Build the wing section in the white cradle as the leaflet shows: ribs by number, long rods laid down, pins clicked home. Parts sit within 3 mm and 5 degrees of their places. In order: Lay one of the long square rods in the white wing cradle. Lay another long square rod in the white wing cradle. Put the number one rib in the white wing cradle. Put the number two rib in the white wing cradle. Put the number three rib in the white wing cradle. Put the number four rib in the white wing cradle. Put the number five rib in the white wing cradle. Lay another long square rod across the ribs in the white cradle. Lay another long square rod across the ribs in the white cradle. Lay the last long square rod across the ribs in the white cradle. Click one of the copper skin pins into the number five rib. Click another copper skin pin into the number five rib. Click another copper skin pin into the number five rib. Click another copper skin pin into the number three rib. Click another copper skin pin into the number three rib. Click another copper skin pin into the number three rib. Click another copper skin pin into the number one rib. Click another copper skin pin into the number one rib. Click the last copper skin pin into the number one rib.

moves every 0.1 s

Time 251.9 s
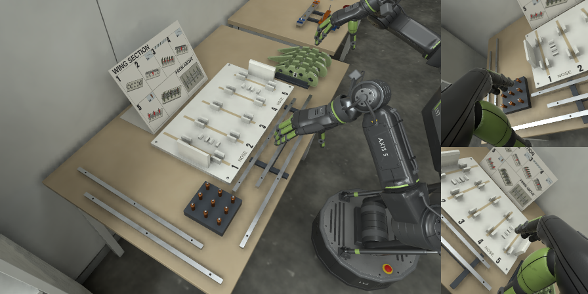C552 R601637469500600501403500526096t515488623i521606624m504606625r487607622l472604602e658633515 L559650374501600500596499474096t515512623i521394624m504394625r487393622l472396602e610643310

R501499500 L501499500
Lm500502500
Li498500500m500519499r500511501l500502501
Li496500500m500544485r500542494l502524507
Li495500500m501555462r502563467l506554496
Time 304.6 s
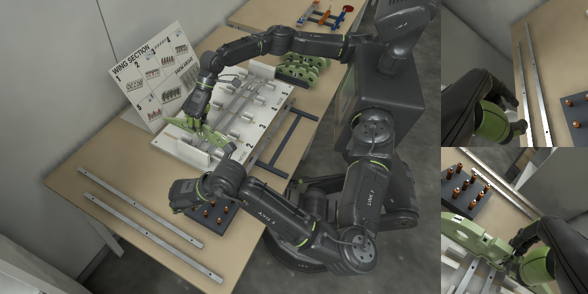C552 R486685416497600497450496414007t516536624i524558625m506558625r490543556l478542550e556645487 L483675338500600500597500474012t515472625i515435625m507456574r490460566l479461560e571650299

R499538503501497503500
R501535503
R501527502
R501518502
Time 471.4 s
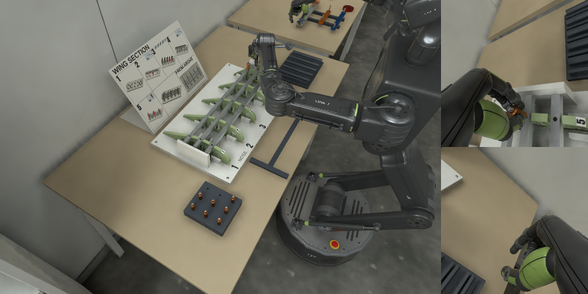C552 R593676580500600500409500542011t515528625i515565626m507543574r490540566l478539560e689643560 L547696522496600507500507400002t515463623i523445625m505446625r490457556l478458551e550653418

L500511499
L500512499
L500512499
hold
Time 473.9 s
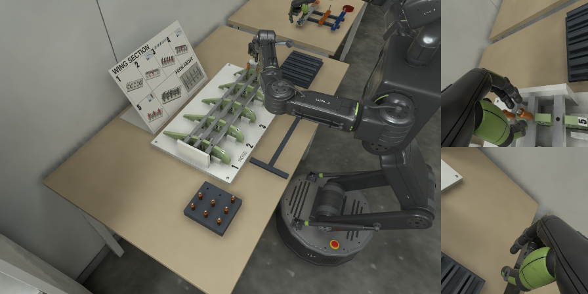C552 R593676580500600500409500542011t515528625i515565626m507543574r490540566l478539560e689643560 L547692520496600507500507400026t515473624i524433625m506433625r490460563l478460557e549650416

R500498498 L492482458500498499500r500500502
L490491449500498499500r500500502l500501501
L489497445500498500500r500500502
L490500446500497500500e492501451
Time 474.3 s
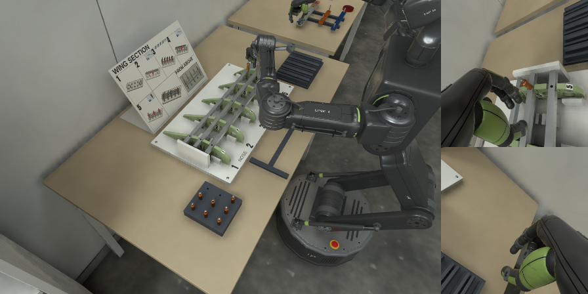C552 R593676580500600500409500542011t515528625i515565626m507543574r490540566l478539560e689643560 L543687501496600507504508400026t515473624i524433625m506433625r490460565l478460559e543649397

Re500500500 L490500445l501500501e496499449
L490500445499498499500
L489501444499497499500
L489498446
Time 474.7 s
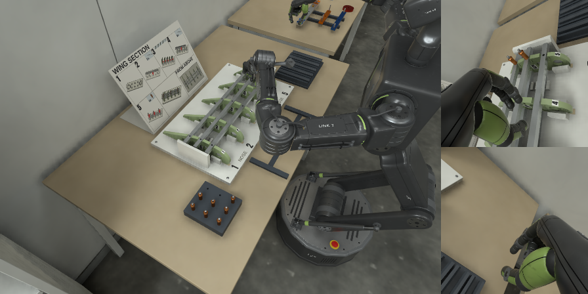C552 R593676580500600500409500542011t515528625i515565626m507543574r490540566l478539560e689643560 L538687477496600507508507401026t515473624i524433625m506433625r490460566l479460559e543650374

L489499445499498500500l500501500
L489500445499497499500
L490500446e516499454
L489499446500498500500e520498453
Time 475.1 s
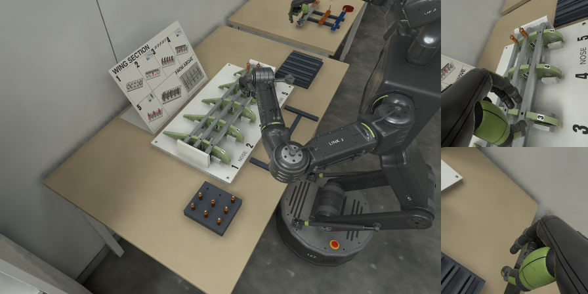C552 R593676580500600500409500542011t515528625i515565626m507543574r490540566l478539560e689643560 L534687454496600507511507401026t515473624i524433625m506433625r490460566l479461559e549650353

L489499446499497500500e522496456
L489500445
L489499445499498500500
L489499445500497500500
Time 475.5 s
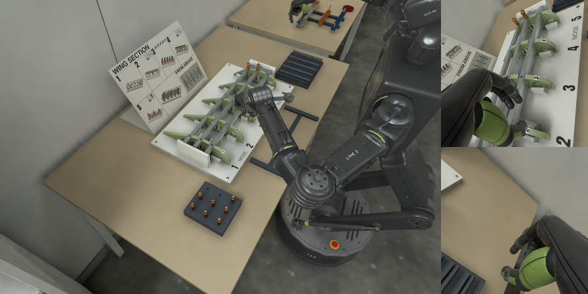C552 R593676580500600500409500542011t515528625i515565626m507543574r490540566l478539560e689643560 L529687431495600506515507401026t515473624i524433625m506433625r490460566l479461559e560650334

L490499445
L489499446499498499500
L489499446499497500500
L489500446500497500500
